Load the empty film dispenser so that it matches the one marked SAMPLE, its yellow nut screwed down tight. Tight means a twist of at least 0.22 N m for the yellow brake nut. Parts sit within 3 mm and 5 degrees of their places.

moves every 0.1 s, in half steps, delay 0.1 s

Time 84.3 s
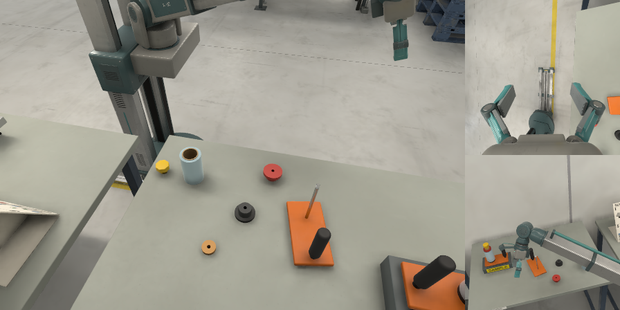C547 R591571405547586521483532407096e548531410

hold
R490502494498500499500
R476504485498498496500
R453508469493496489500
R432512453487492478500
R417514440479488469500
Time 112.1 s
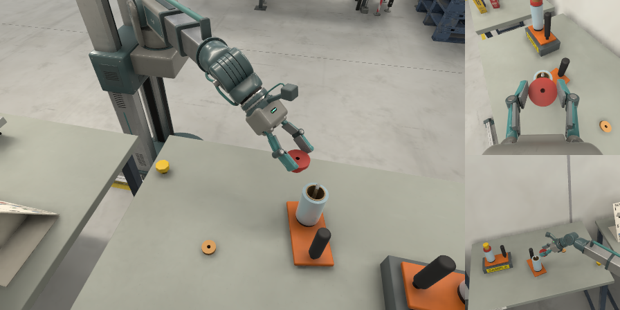C547 R532610354562558447435500424052e486580406

R545502462
R553504456
R550506459
R541506467
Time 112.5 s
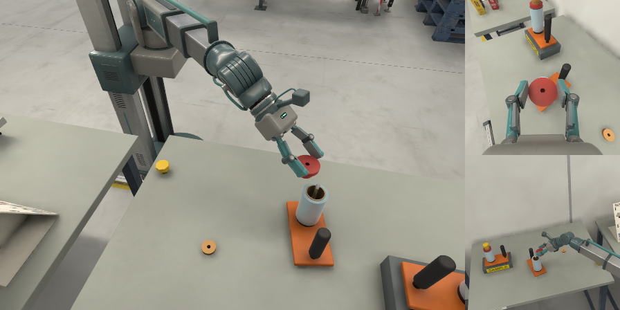C547 R538610349562558447435500424052e492580401

R526510478
R515512489
R505516497
R501520498
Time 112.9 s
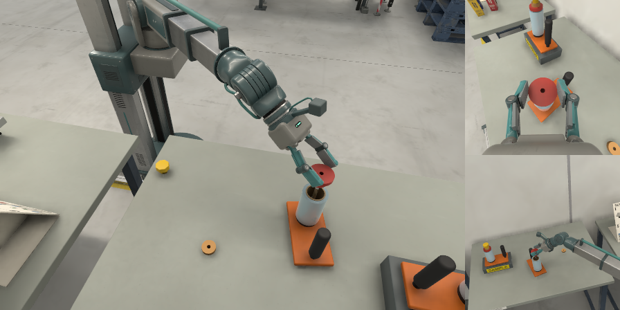C547 R544611344562558447435500424052e497581397

R500524500
R500530500
R500540500
R500546500
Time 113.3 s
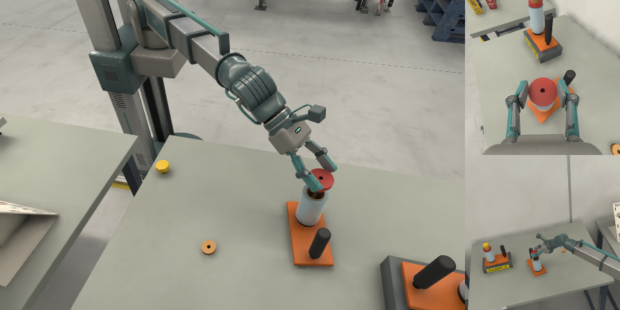C547 R544615344562558447435500424052e497584396

R500546500
R500540500
R500530500
R500524500
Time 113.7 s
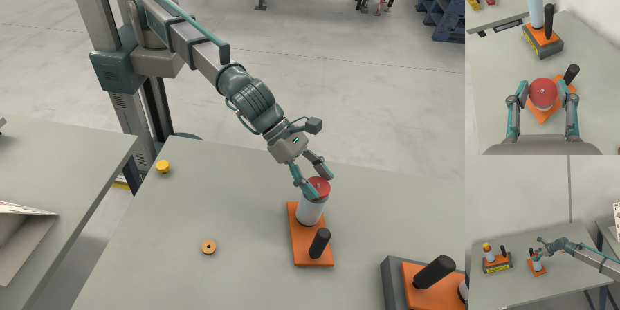C547 R544622344562558447435500424052e497591397

hold
hold
hold
R500502500500500500518
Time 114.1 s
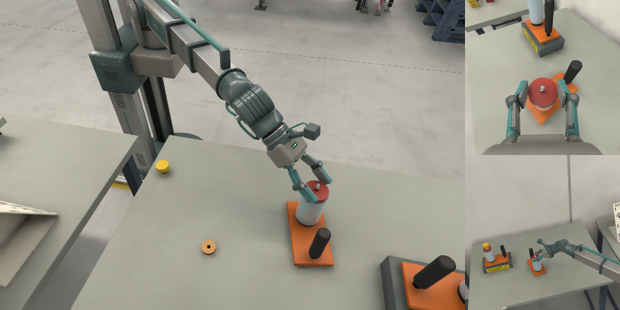C547 R544625344562558447435500424052e497593397

hold
hold
hold
hold
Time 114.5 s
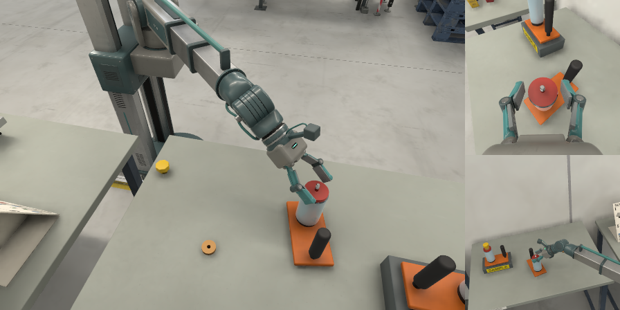C547 R544625344562558447435500424070e497593397

hold
R489494509
R475488518
R448488524500504500500
R425492521500506500500
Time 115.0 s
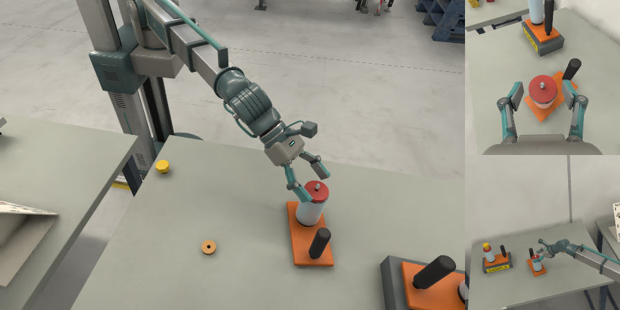C547 R542624346562558447435500424070e496593398

R404508508500510500500
R391522492498514499495
R384538476498518499500
R383546465498518499491
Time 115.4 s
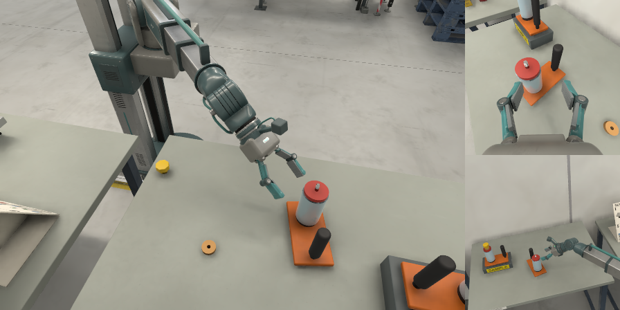C547 R526626347559558443431500428070e485593402

R385552456498518499500
R388554453498518499494
R389554451498520499500
R391554453500520500500
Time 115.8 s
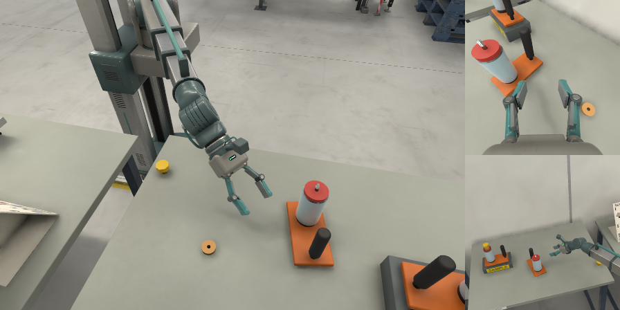C547 R507634340554556437424500435058e471601400

R392550454500518500500
R399546459500516500500
R411538467
R425528474500508500500
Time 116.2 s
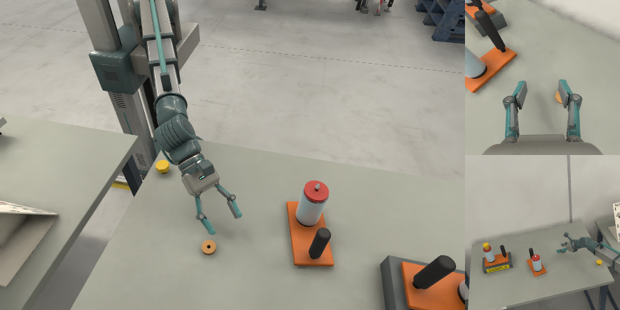C547 R490642333547556432418500443058e459608396

R445518482
R462510489
hold
R491500498
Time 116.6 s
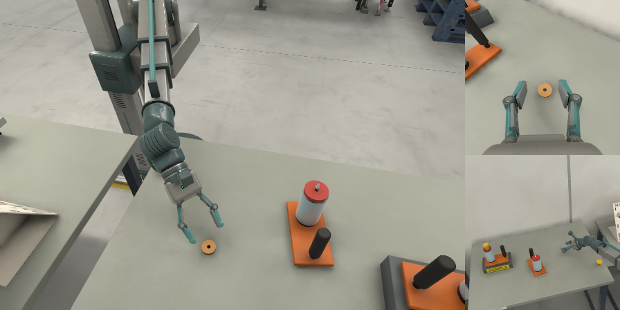C547 R481645330546556431416501445058e451611394

hold
hold
hold
R506512492
R510526485
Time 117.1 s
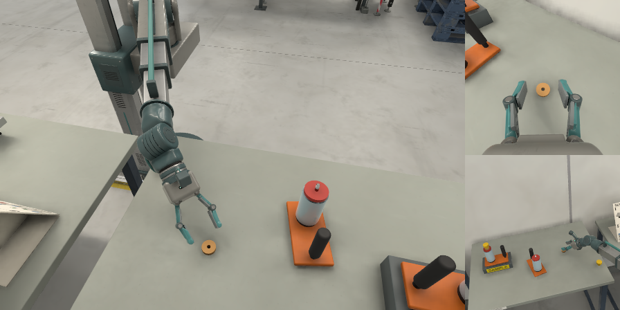C547 R480645330546556431416500445058e450611394

R513542482
R509550484
R506546490
R504536495
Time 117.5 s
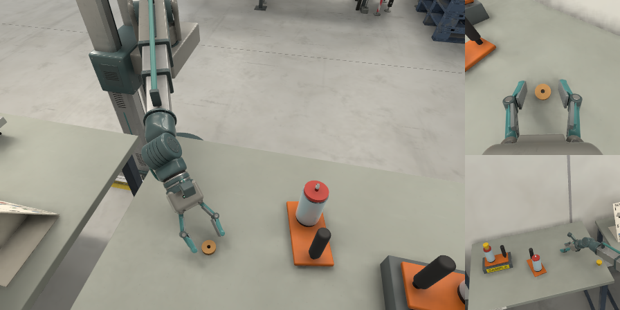C547 R482652327546556431416500445058e451616391

R501520498
R500510500
hold
R500502500500500500468
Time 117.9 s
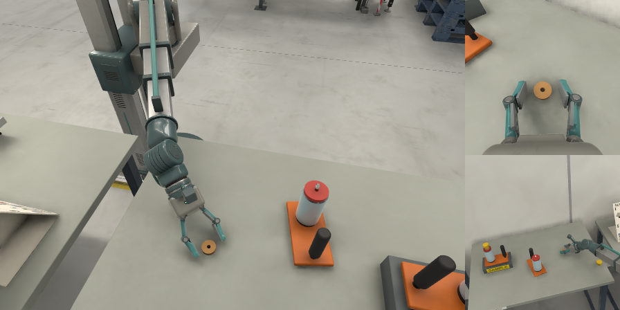C547 R482655327546556431416500445058e452620391

hold
hold
hold
hold
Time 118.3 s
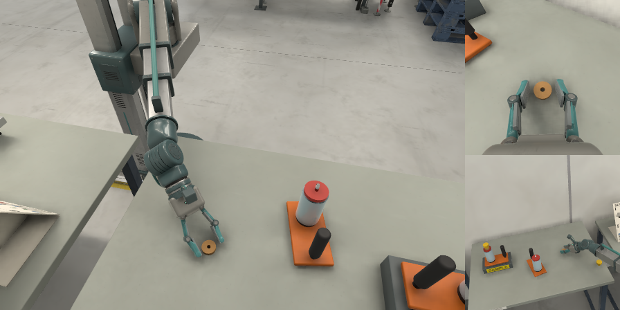C547 R482655327546556431416500445042e452620391

hold
hold
hold
R504484501500500500491
R512466505
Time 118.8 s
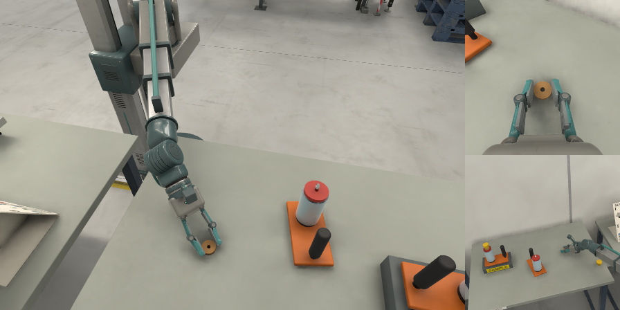C547 R482655327546556431416500445033e452620391

R531442513500496500500
R549426523500492500500
R571416531500488500500
R586416538500484500500
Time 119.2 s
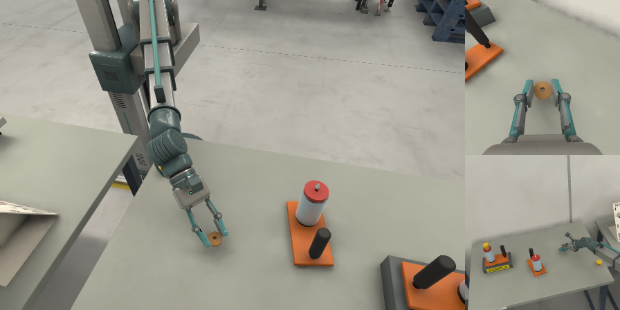C547 R487646329547556432418500443033e454614392

R594418540498482499500
R597422543498482499500
R599426544500482500500
R600428545500482500500
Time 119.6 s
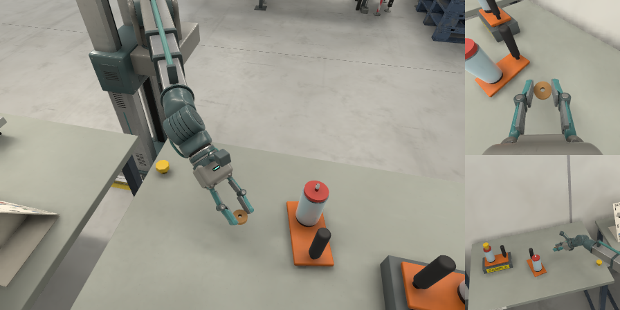C547 R503633336553556437423500436033e464602395

R603430545500482500500
R603432545498482499500
R602436544498482499500
R596444541500484500500
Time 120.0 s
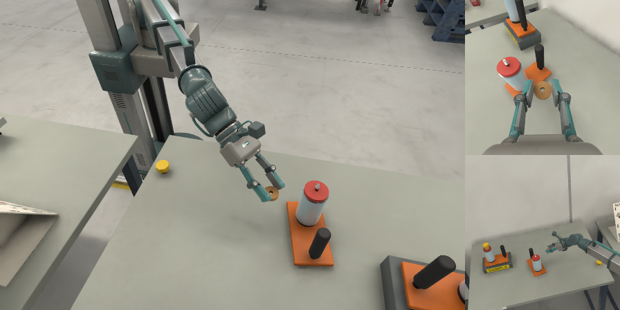C547 R519621343559556442430500428033e476592399

R584458537500488500500
R572472532
R552486523
R536496517
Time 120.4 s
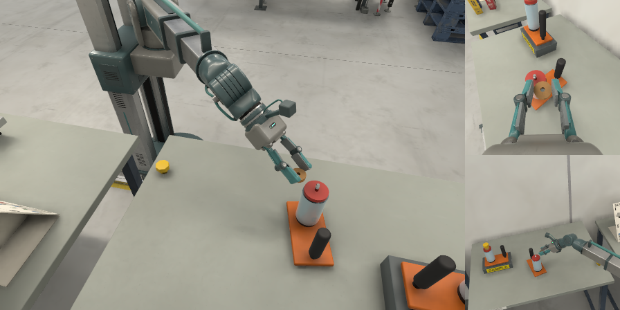C547 R533614349563556446435499424033e486585402

R518500507
R509500505
hold
hold
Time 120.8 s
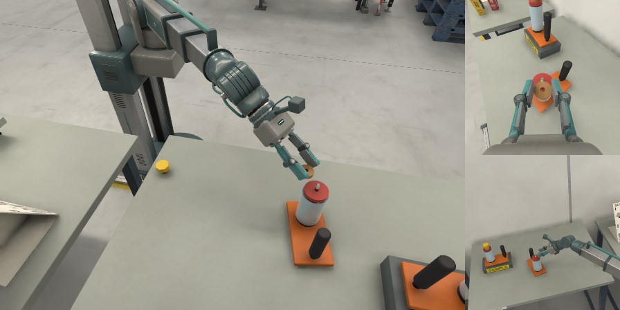C547 R537614350563556446435500424033e490585403

hold
R506500492
R514500486
R524502478
R529504475
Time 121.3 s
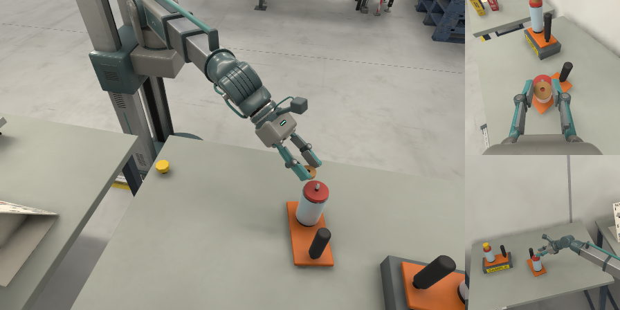C547 R538614349563556446435500424033e491585403

R528506476
R524508481
R516510487
R508514494
